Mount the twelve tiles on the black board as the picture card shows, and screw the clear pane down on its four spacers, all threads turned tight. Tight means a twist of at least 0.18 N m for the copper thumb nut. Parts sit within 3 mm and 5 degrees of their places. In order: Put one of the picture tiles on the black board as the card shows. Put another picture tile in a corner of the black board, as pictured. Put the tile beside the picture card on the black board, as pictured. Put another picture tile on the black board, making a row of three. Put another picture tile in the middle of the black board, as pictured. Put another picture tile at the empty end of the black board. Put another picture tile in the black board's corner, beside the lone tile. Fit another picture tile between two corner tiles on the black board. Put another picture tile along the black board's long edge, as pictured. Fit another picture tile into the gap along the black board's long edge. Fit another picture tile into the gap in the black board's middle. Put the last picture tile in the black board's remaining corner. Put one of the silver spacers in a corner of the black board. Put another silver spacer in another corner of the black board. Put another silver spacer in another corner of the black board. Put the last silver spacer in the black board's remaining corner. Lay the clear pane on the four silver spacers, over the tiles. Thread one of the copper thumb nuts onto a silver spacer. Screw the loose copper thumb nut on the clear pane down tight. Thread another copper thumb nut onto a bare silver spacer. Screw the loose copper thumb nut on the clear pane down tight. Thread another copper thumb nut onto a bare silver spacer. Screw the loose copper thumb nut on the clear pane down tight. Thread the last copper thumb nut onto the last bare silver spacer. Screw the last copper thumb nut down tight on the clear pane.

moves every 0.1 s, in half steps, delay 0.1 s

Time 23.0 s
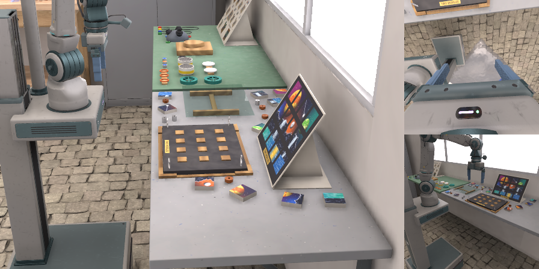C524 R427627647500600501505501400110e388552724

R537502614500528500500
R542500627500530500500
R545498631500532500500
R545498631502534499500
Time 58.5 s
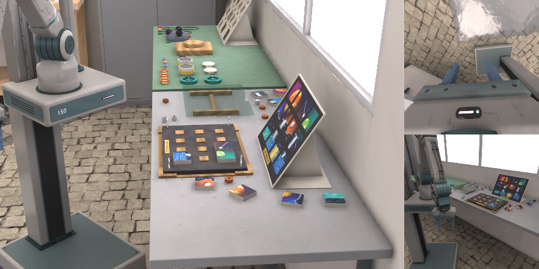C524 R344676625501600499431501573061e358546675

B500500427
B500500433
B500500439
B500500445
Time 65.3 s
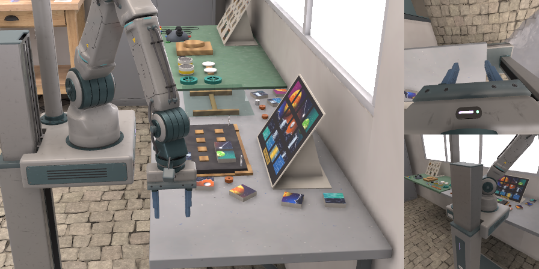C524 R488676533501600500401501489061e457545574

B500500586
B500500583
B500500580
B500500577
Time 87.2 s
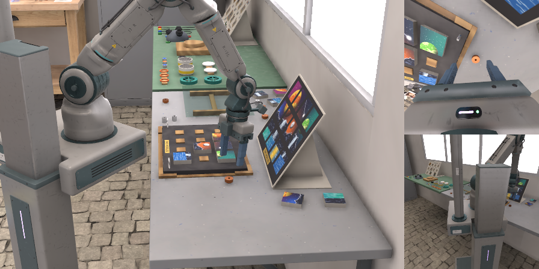C524 R526686620490599495560502420070e483556611

R599498412504456493500
R603498418506456494500
R604498424506456494500e524566431
R600502431506458494500e527574437
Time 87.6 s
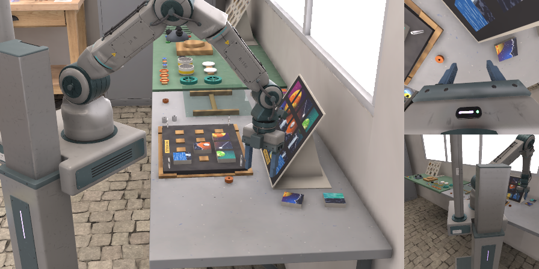C524 R547686601496600496582502443070e487565596

R582512446505464496500
R558522464504472498500
R533530482502482497500
R515530495502490497500
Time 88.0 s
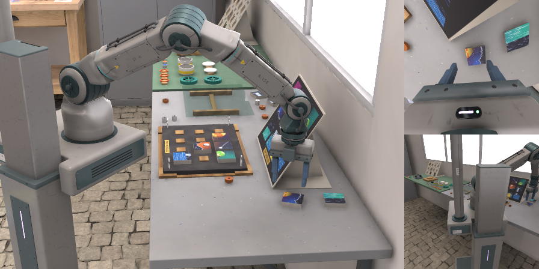C524 R564688589498600500594502467070e492579586

R502520501
R498510503
R496504502
hold
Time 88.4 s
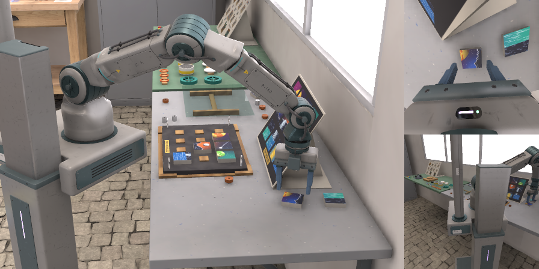C524 R566693588499600501596501471070e494583585

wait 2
R499498502
hold
R500498504
hold
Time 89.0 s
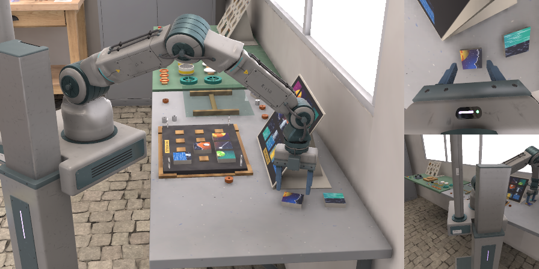C524 R566693588499600501596501471070e494583585

R499498502
hold
hold
R499508502
R500518504
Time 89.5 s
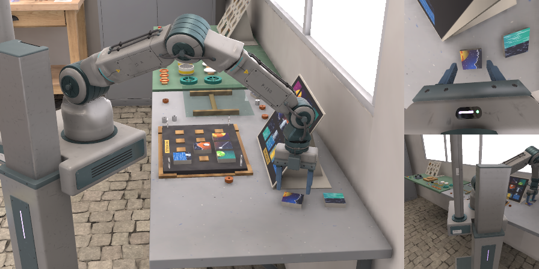C524 R566693589500600501596501471070e494583585

R500528504
R499530502
R497528501
R499522502
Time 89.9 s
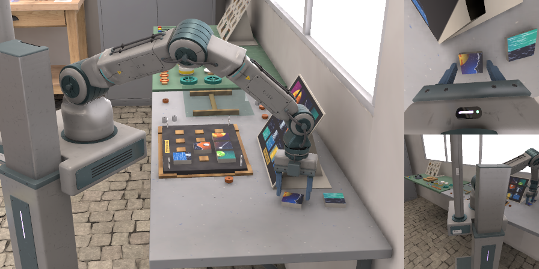C524 R566699589499600501596501471070e496586585

R499514502
R499508502
hold
hold
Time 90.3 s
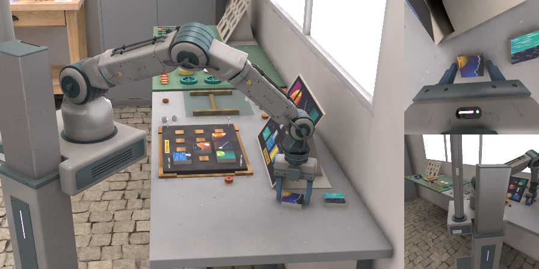C524 R567702589499600501596501471070e497588585

R497498501500500500477
hold
hold
hold
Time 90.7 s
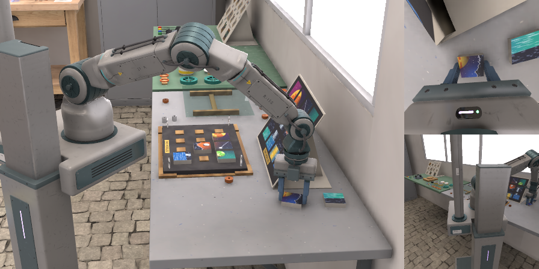C524 R566702589499600501596501471055e497588585

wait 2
R499480502
R498458503500502500500
R492430507500504500500
R482414515500510500500
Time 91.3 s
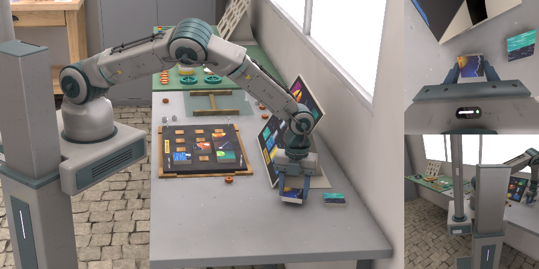C524 R566696590499600501595501470055e496586586

R461412535500530500500
R435426560499552502500e457412538
R415458583499568502500
R405486596500576500500
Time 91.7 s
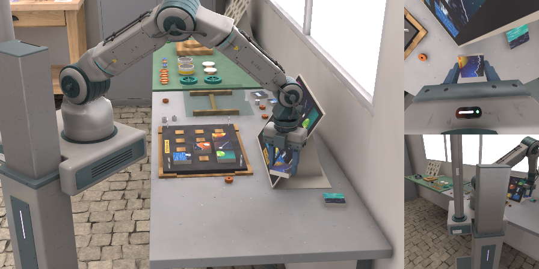C524 R557680598500600500584500446055e488570591

R410500600502578501500
R414500601502580501500
R418500603501580503500
R419502608499580502500
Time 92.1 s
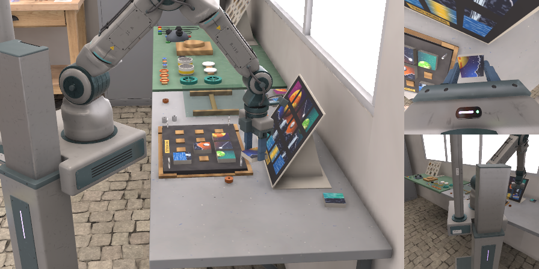C524 R539680619500600501542501409055e481556606

R422502612500580500500
R425500614500580500500
R428498616500580500500
R433498620500580500500e471486587
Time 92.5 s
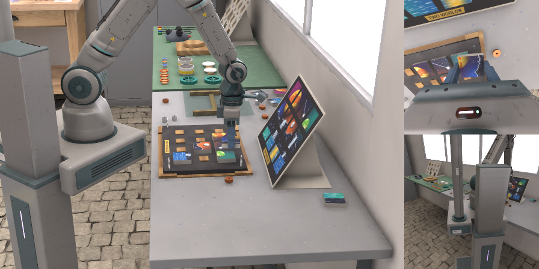C524 R523680642500600500486501401055e476548626

R438498623500580500500e469490586
R442500624502580501500
R448498627502580501500
R450498626500580500500
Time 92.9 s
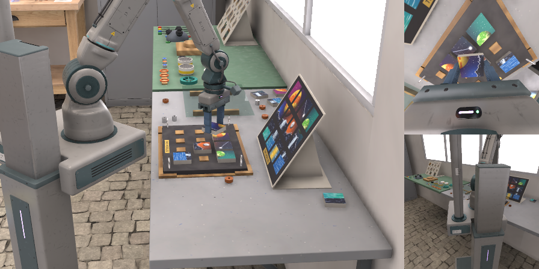C524 R511680668500600500434500425055e469546645

R454498624501580498500
R457506614501576498500
R469524590500568500500
R480542567500554500500
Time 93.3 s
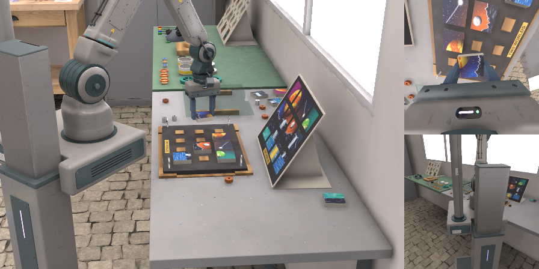C524 R502681693501600500404501471055e461548664

R488552537503534499500
R494548515503516499500
R497534498
R498518496500502500500
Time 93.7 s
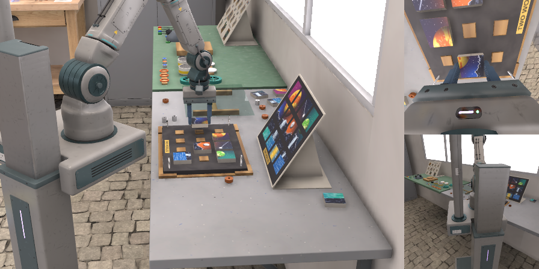C524 R500691700501600500400501493055e462555675

hold
hold
R499500497
hold
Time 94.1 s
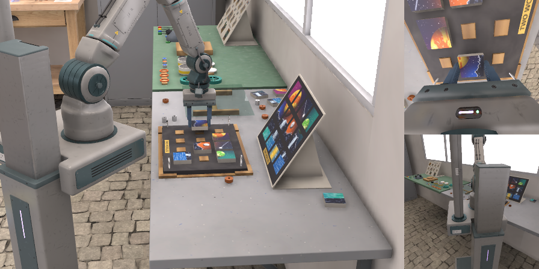C524 R500692700501600500400501493055e463556676

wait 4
R498500496
R497500494
hold
hold
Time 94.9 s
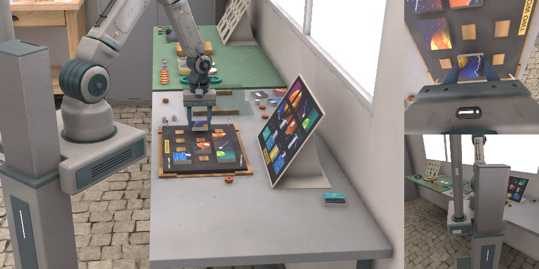C524 R500692699501600500400501493055e463556676

hold
R498506499
R498514499
R498518499
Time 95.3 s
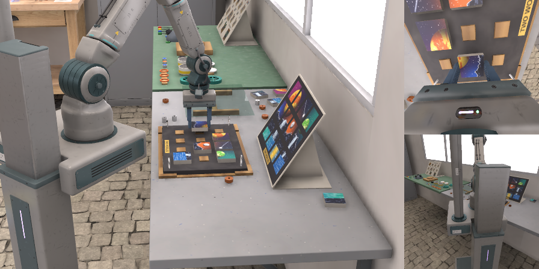C524 R500693699501600500400501493055e464557676

R498518499
R497516498
R497512498
R498508496
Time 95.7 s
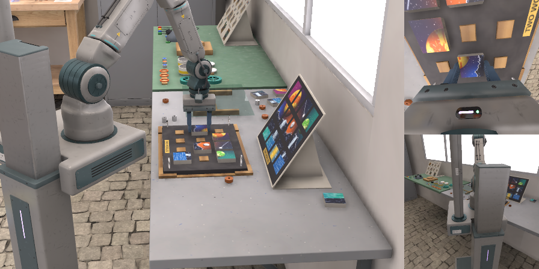C524 R500697699501600500400501493055e466559678

hold
R498504499
hold
hold
R498504499500500500514
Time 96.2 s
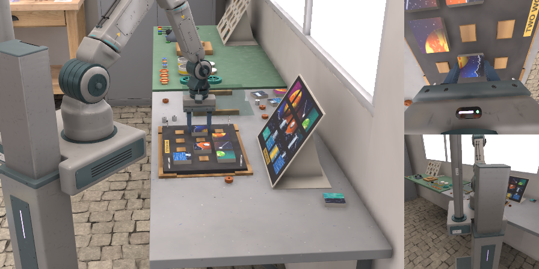C524 R500697699501600500400501493055e466559678

R498504499500500500506
hold
hold
hold
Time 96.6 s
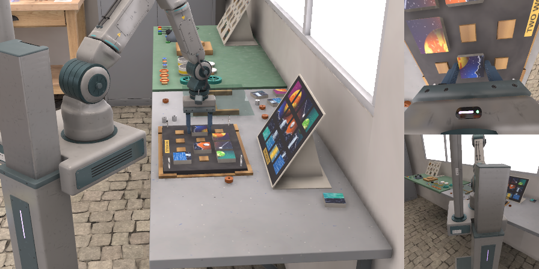C524 R500698699501600500400501493061e466560678

hold
R499480497
R498456496
R496428491500498500500
R492412474500496500500e458440448
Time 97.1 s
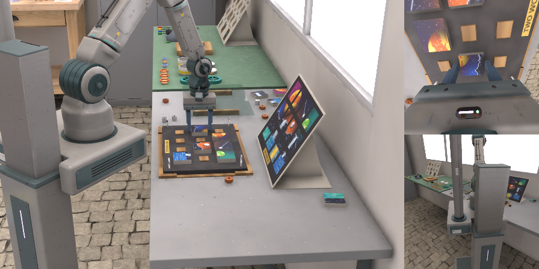C524 R500694699501600500400501493061e464557677

R483404430498490499500e450426418
R470406381497482501509
R465420348496474500500
R467438338496472500500
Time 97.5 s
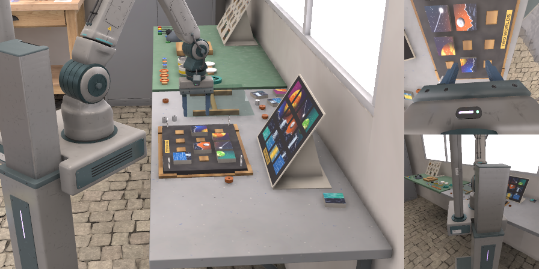C524 R497675686501600499401501486070e454543661

R476466338496470500500
R484486343496470500500
R496498352494470499500
R504500361494470499500
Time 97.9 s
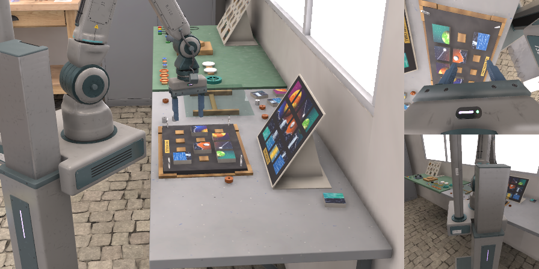C524 R492666653502600497406501465070e444534641

R512502371494470499500
R522500379495470497500
R533500387495472497500
R542500395495472497500
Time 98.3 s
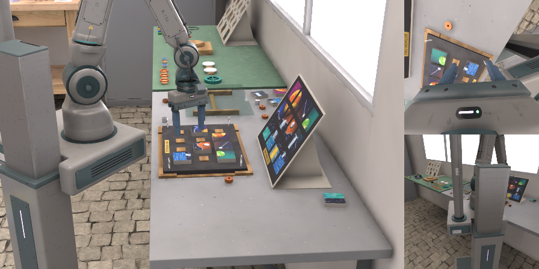C524 R494666627505600495416501446070e444533632

R554500402495470497500
R564498410495470497500
R574498420495470497500
R581498431498470496500
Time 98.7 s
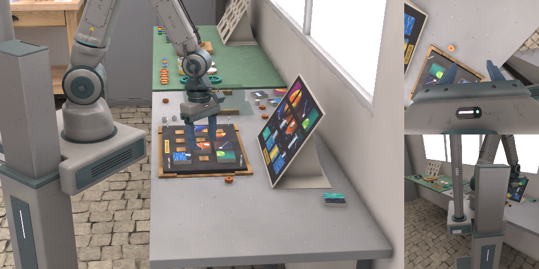C524 R505666606508600494429501430070e452535626

R591500442498472496500
R601500450496472495500
R607498458496470495500e559536462
R615496465499470495500
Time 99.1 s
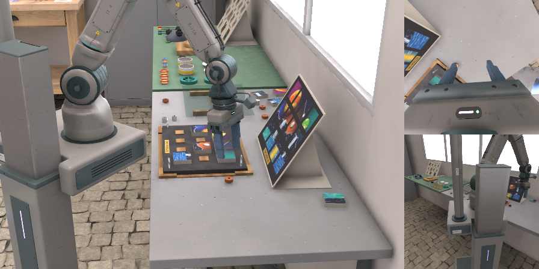C524 R524666593511599494445501416070e464541619

R622496473499472495500
R633498482499472495500
R643506493499470495500
R649518498499470495500
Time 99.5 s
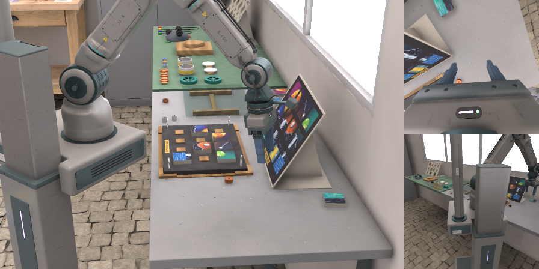C524 R550666587515599495464501407070e477550612

R657546505499472495500
R655572511499472495500
R630588515499476495500
R593586515499480495500
